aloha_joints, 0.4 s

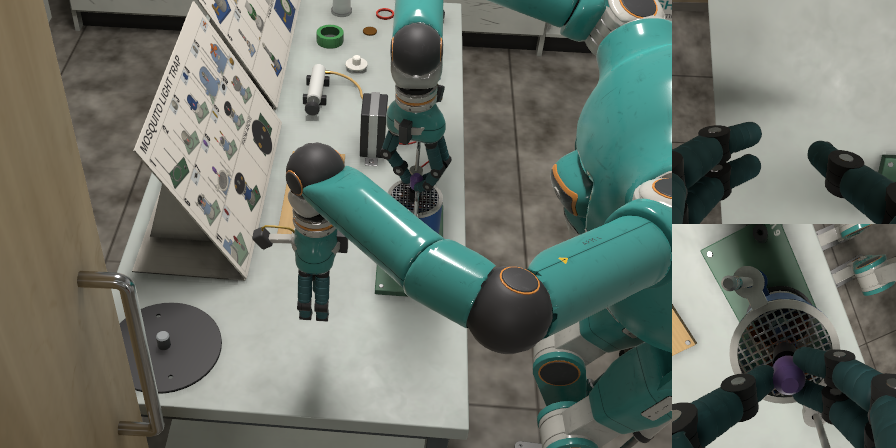R joints 126 40 -76 102 110 -90 -68, 405 25 183, -5 0 -100, -92 38 5, 9, tips 0 -13 145, 12 14 146, -12 12 146. L joints 112 74 -77 95 -78 91 -44, 535 260 153, 0 0 -100, -1 -100 0, 29, tips 0 24 146, 12 -22 147, -12 -22 146. Torso joints 406. Base. Camera 443 1130 1140, 5 -72 -69, -100 -8 1
[1.948, 1.298, -1.339, 1.660, -1.363, 1.587, -0.776, 0.23, 0.000, 0.024, 0.146, 0.012, -0.022, 0.147, -0.012, -0.022, 0.146, 2.205, 0.698, -1.329, 1.774, 1.918, -1.570, -1.189, 0.07, 0.000, -0.013, 0.145, 0.012, 0.014, 0.146, -0.012, 0.012, 0.146, 0.406, 0.000, 0.000, 0.000]

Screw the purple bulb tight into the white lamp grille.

[1.953, 1.300, -1.337, 1.659, -1.362, 1.590, -0.776, 0.23, 0.000, 0.024, 0.146, 0.012, -0.022, 0.147, -0.012, -0.023, 0.146, 2.286, 0.756, -1.432, 1.836, 1.956, -1.432, -0.271, 0.00, 0.000, -0.003, 0.141, 0.012, 0.005, 0.143, -0.012, 0.006, 0.144, 0.404, 0.000, 0.000, 0.000]
